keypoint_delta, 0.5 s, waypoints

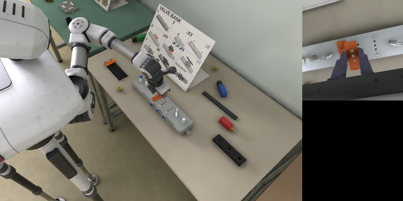R 50 831 656, 23 95 19, 62 0 -79, 25. Base. Camera 937, 0 80 60, 100 0 0

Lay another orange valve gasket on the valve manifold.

R515534492517500481487500519 B500500500
